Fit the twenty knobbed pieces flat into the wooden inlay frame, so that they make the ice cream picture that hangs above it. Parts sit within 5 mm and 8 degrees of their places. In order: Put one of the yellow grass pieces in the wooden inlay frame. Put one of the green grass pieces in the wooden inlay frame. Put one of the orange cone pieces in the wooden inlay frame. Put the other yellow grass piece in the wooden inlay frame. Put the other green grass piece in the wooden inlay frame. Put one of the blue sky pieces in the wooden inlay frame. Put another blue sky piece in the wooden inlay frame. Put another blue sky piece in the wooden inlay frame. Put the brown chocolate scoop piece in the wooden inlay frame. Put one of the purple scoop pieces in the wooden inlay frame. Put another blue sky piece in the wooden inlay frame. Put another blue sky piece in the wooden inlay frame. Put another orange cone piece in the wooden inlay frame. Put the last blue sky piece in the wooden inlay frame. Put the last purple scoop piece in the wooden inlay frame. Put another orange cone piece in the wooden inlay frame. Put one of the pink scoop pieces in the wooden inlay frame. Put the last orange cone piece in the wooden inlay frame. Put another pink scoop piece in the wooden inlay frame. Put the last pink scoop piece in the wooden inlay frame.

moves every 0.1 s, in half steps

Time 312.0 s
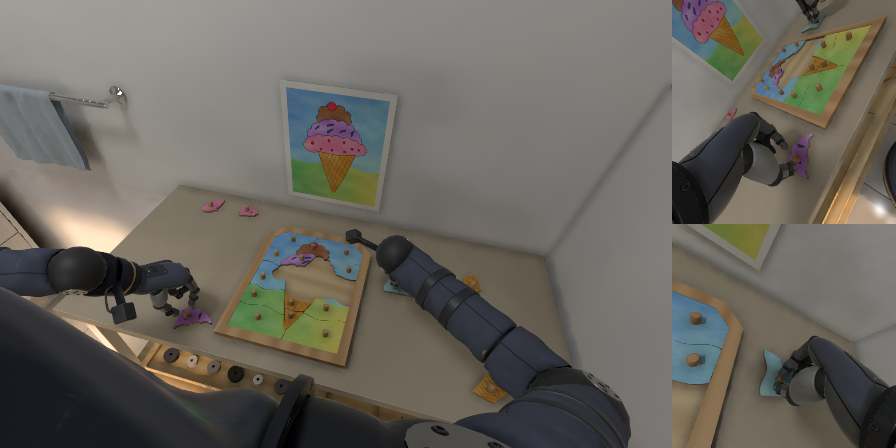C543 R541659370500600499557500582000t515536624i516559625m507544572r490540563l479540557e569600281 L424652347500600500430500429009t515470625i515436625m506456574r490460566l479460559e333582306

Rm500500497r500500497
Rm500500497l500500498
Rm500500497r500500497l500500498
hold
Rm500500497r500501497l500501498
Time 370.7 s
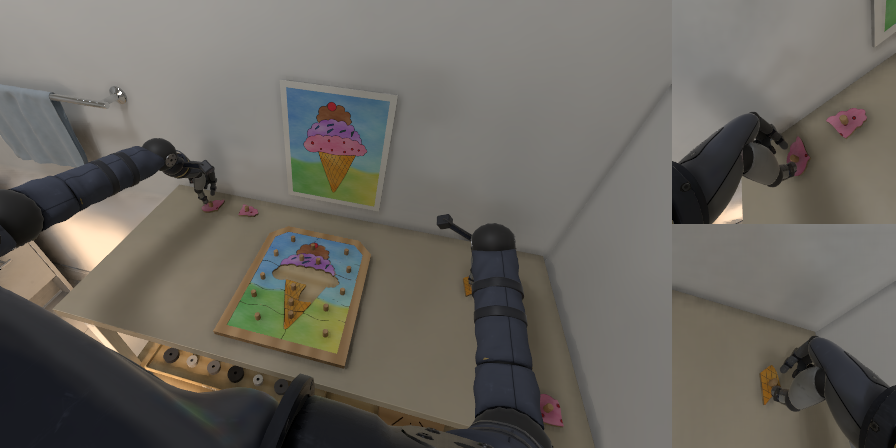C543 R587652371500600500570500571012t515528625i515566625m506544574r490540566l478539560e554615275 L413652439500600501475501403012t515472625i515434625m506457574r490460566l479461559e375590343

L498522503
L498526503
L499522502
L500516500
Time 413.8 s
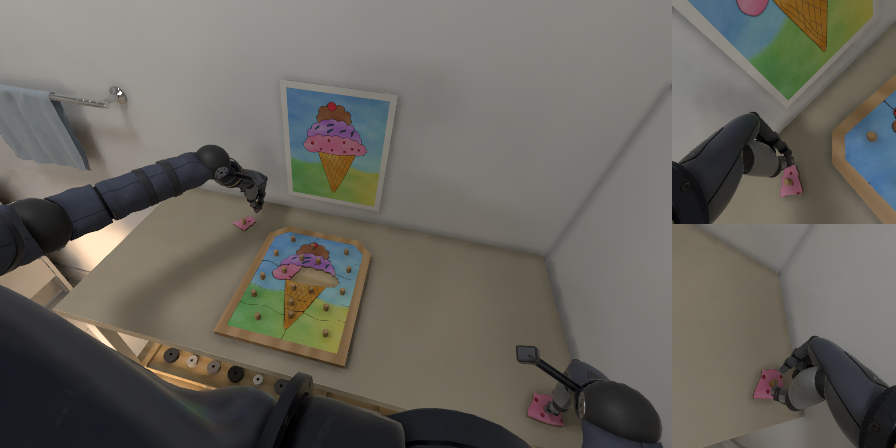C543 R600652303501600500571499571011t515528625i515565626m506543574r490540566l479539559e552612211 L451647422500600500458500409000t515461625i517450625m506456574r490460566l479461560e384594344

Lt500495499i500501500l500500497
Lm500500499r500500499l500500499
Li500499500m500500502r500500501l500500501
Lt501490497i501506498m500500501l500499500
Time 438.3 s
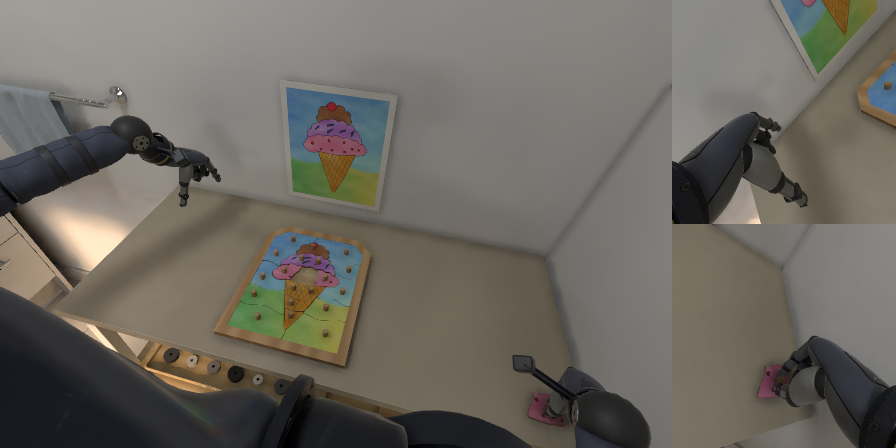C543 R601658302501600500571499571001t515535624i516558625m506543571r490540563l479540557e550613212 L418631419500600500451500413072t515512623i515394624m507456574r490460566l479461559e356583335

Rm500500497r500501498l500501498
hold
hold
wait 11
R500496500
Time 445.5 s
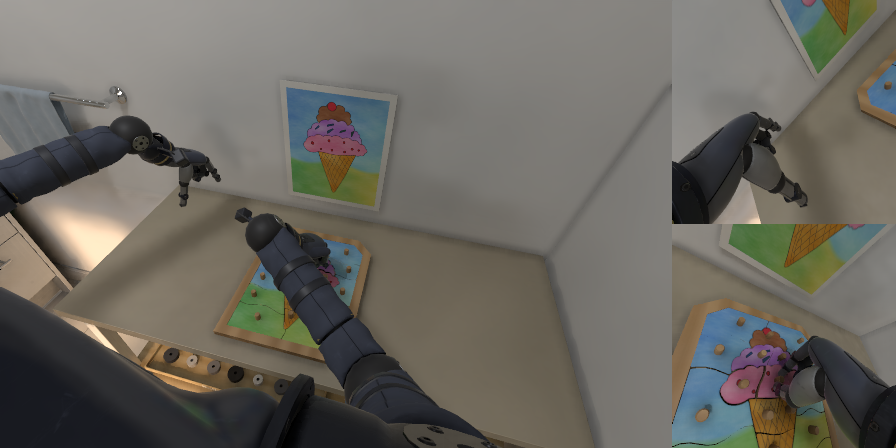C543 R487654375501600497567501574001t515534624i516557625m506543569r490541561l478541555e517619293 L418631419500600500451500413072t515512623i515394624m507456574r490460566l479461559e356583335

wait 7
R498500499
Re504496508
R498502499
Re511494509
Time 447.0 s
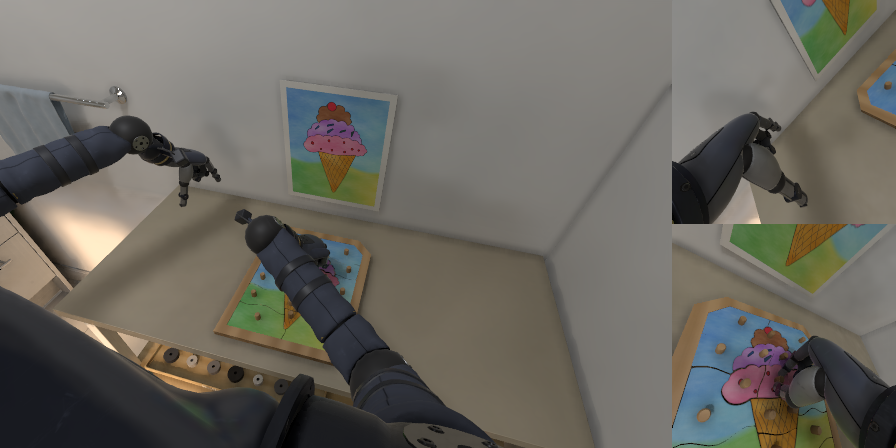C543 R486655375501600497567501574001t515534624i516557625m506543569r490541561l478541555e519618295 L418631419500600500451500413072t515512623i515394624m507456574r490460566l479461559e356583335

hold
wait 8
R501502498
R501504498
R500506500
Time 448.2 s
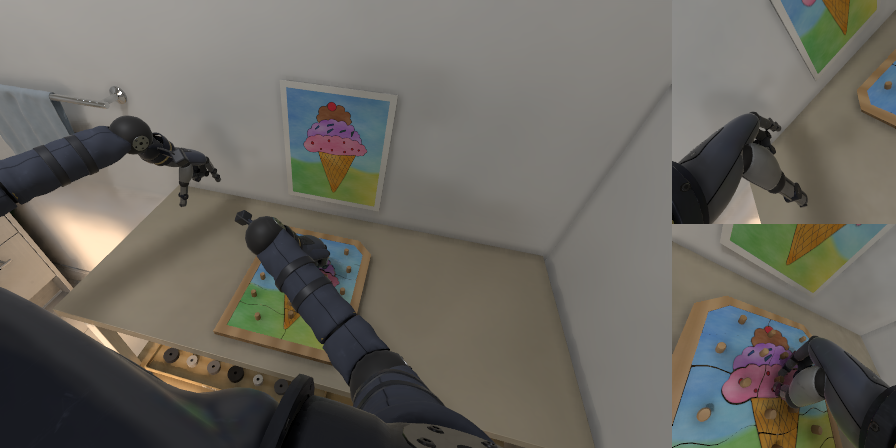C543 R486656375501600497567501574001t515534624i516557625m506543569r490541561l478541555e519618294 L418631419500600500451500413072t515512623i515394624m507456574r490460566l479461559e356583335

hold
hold
hold
hold
hold
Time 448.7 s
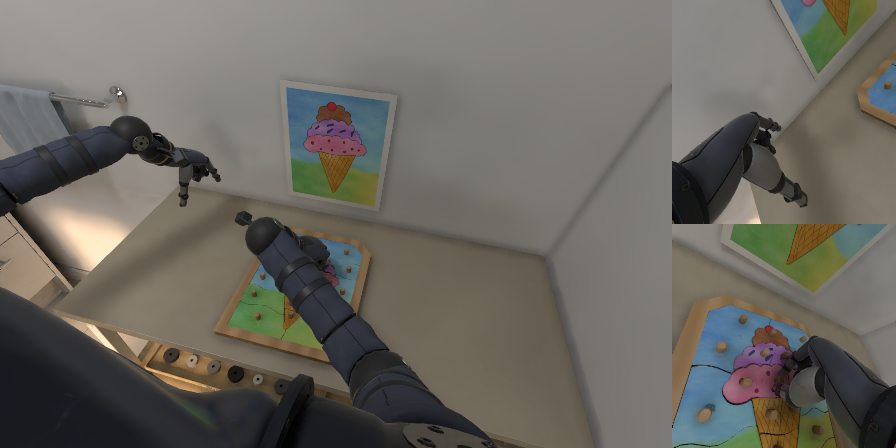C543 R486656375501600497567501574001t515534624i516557625m506543569r490541561l478541555e519618294 L418631419500600500451500413072t515512623i515394624m507456574r490460566l479461559e356583335

hold
hold
Rt502505499i501496499m500500499r500500499
hold
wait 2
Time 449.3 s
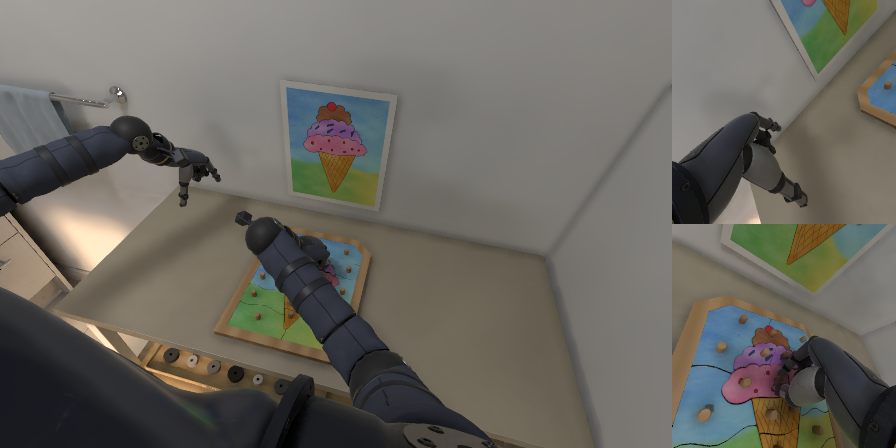C543 R486656375501600497567501574001t516535624i516558625m506544568r490541560l478541555e519618294 L418631419500600500451500413072t515512623i515394624m507456574r490460566l479461559e356583335

hold
Rt500503499i500498499
Rt499500500i500499500
Rt500498500i500502500
Rt500497500i500503500
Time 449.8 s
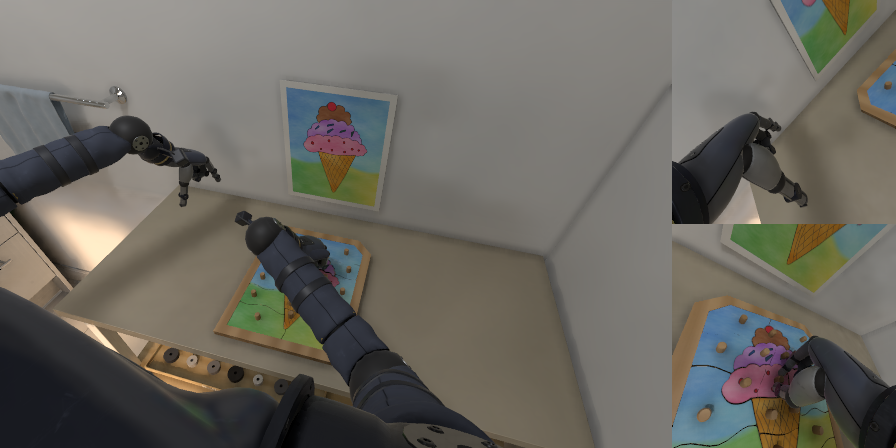C543 R486656375501600497567501574003t516533624i516559626m506544568r490541560l478541555e519618294 L418631419500600500451500413072t515512623i515394624m507456574r490460566l479461559e356583335

Rt501496500i500504500
Rt500495500i499506500m500500502r500500501l500500501
Rm500499503r500500502l500500502
Rt499498500m500500505
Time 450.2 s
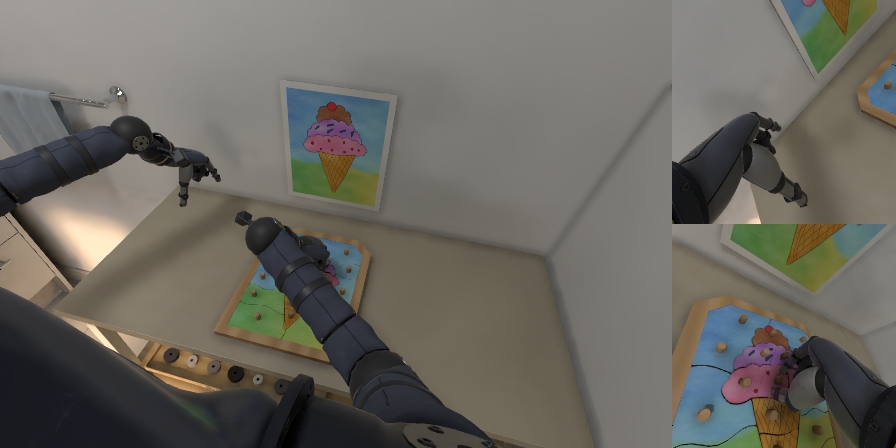C543 R486656375501600497567501574011t516528624i516565625m507543570r490541562l478541556e519618294 L418631419500600500451500413072t515512623i515394624m507456574r490460566l479461559e356583335

Rm500500503r500500502l500500502
Rm500500502r500500502
Rm500500502r500500502l500500501
Rr500500502l500500501
hold
Rr500499502l501499502
hold
Rl501499501
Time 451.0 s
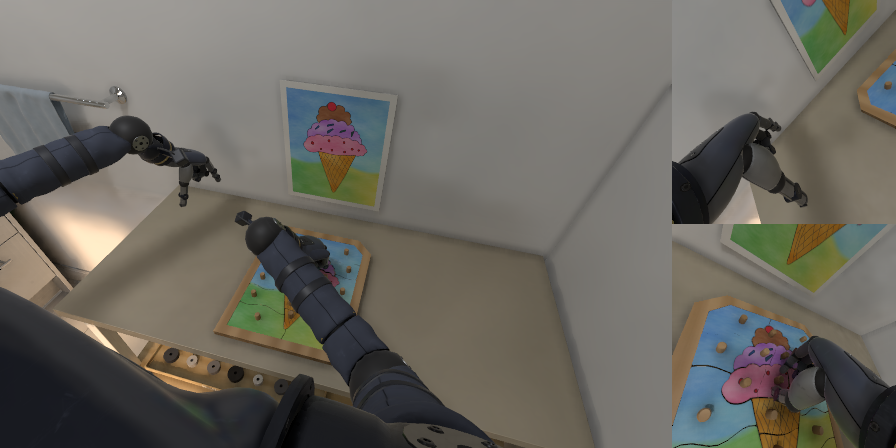C543 R486656375501600497567501574011t515528624i515566626m507543574r490540566l479540560e519618294 L418631419500600500451500413072t515512623i515394624m507456574r490460566l479461559e356583335

hold
R501492498
R501480498
R500464500
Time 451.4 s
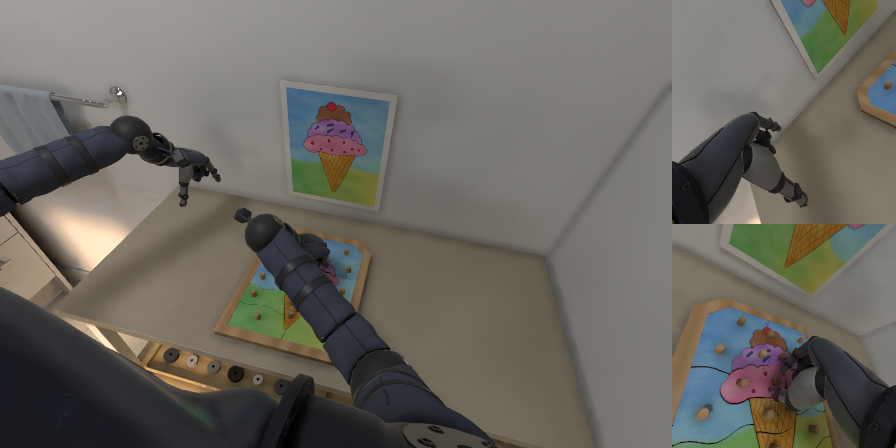C543 R487653375501600497567501574011t515528624i515566626m507543574r490540566l479539560e519618295 L418631419500600500451500413072t515512623i515394624m507456574r490460566l479461559e356583335

R500450500e505486518
R500456500
R500478500
R498496499498500499500
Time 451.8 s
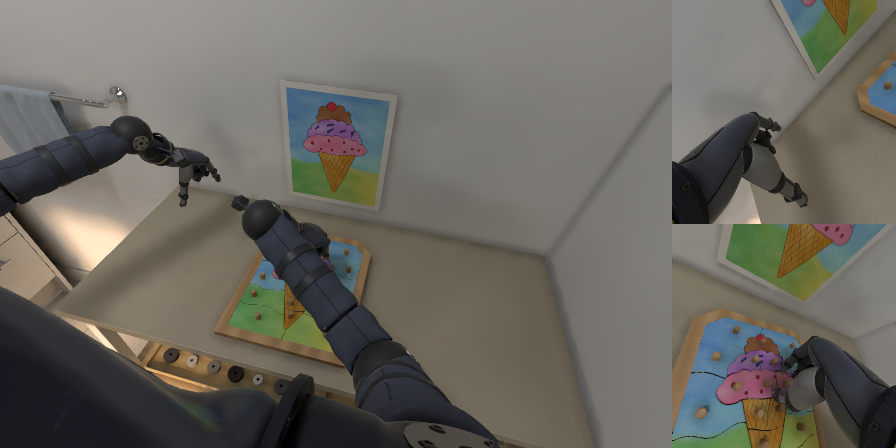C543 R486646375501600497567501574011t515528624i515566626m507543574r490540566l479539560e520616297 L418631419500600500451500413072t515512623i515394624m507456574r490460566l479461559e356583335

R500500500
hold
R508498496500498500500t500492500i500508500
R518496491500494500500t500483500i500517500
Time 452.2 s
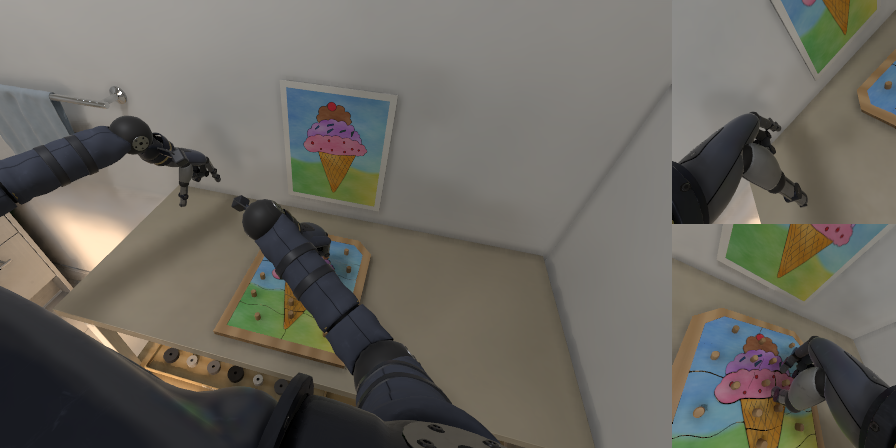C543 R487646374502600497566501575017t515524624i515569626m507543574r490540566l479539560e520616297 L418631419500600500451500413072t515512623i515394624m507456574r490460566l479461559e356583335

R533492483500488500500t500476500i500524500
R549490477502482501500t500475500i499526500
R562486472501478503500t500474498i500524498
R573482467499474502500
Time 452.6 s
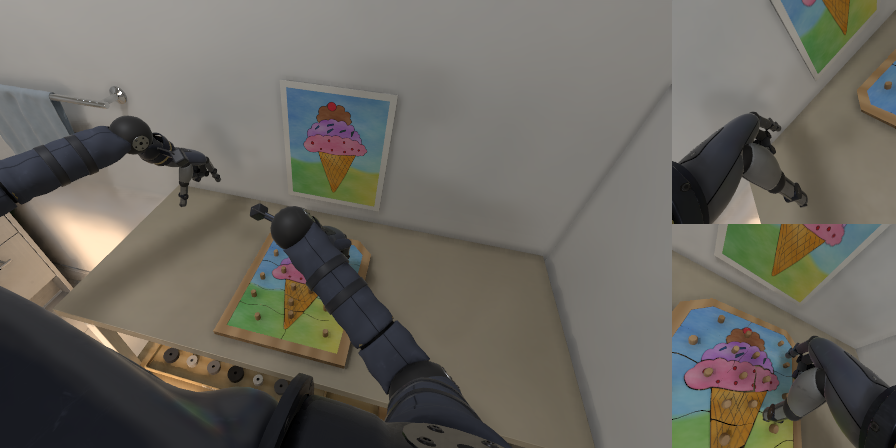C543 R499643369502600497555501584064t515494624i515602625m507543574r490540566l479539560e532617291 L418631419500600500451500413072t515512623i515394624m507456574r490460566l479461559e356583335

R578480463500470500500e594492452
R578480463502470501500e598486447
R578482463501470503500
R580482462499470502500
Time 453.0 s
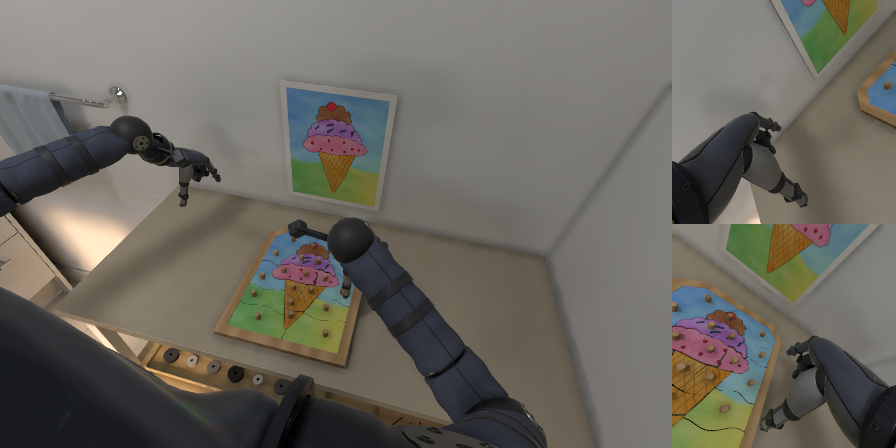C543 R516639361501600498533501594072t515488623i515605624m507543574r490540566l479539560e553615279 L418631419500600500451500413072t515512623i515394624m507456574r490460566l479461559e356583335

R579482461500470500500
R578480463502470501500
R578482463501472503500
R579482464499472502500
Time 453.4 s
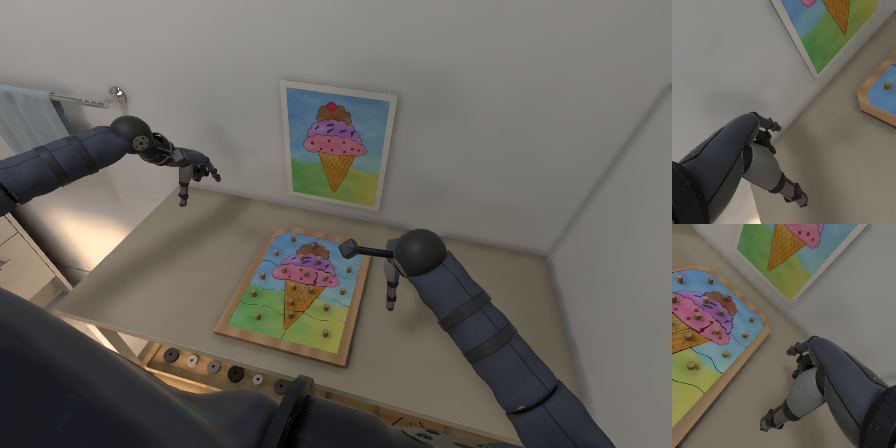C543 R534635352501600499511501599072t515488623i515605624m507543574r490540566l479539560e570606264 L418631419500600500451500413072t515512623i515394624m507456574r490460566l479461559e356583335

R574480465500472500500
R566482470502476501500
R553488475502480501500
R538492482500486500500
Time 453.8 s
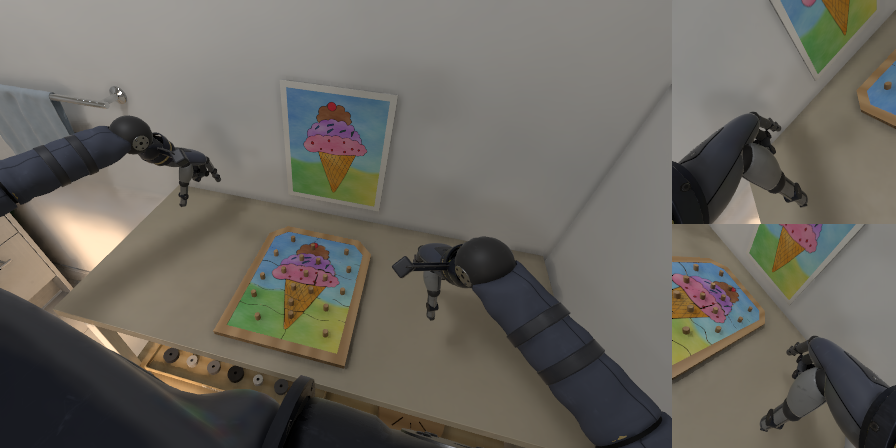C543 R547632346501600500494500600072t515488623i515605624m507543574r490540566l479539560e582593251 L418631419500600500451500413072t515512623i515394624m507456574r490460566l479461559e356583335

R523494491499492502500e518468483
R509498497
hold
hold
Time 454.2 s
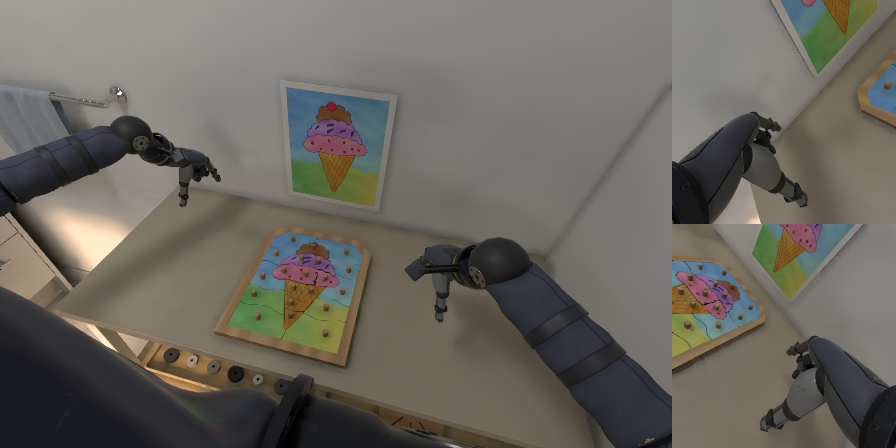C543 R549631345500600500492500600072t515488623i515605624m507543574r490540566l479539560e585589248 L418631419500600500451500413072t515512623i515394624m507456574r490460566l479461559e356583335

hold
hold
hold
hold
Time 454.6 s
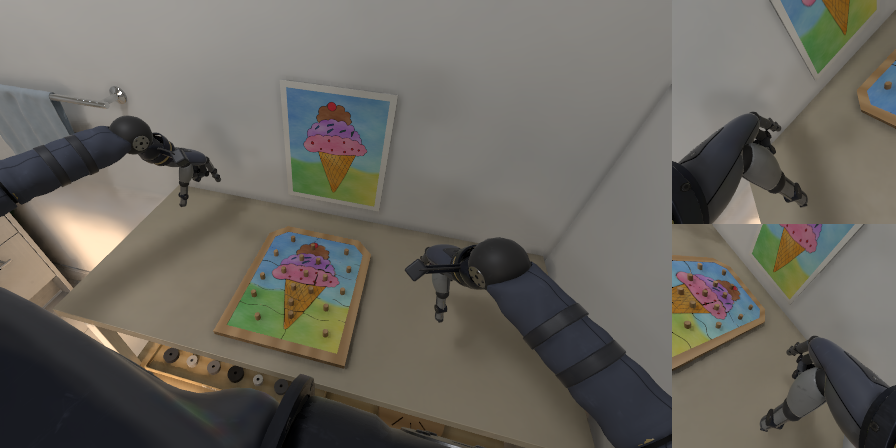C543 R549631345500600500492500600072t515488623i515605624m507543574r490540566l479539560e584589248 L418631419500600500451500413072t515512623i515394624m507456574r490460566l479461559e356583335

hold
hold
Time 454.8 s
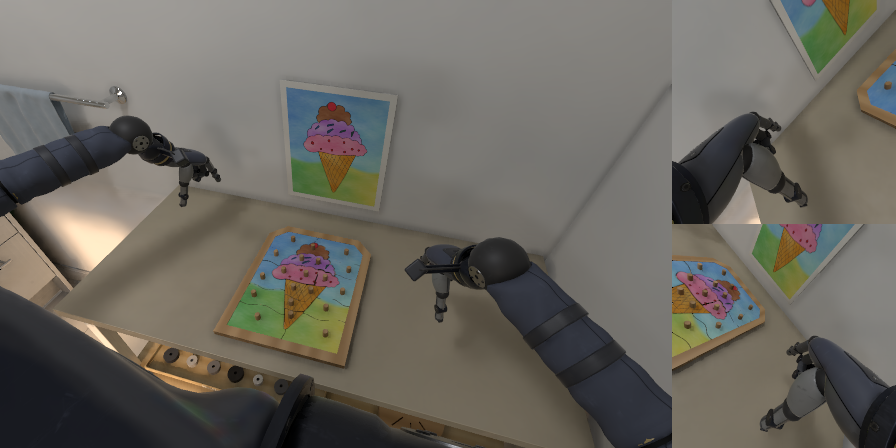C543 R549631345500600500492500600072t515488623i515605624m507543574r490540566l479539560e584589248 L418631419500600500451500413072t515512623i515394624m507456574r490460566l479461559e356583335

hold
hold
hold
hold
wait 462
done
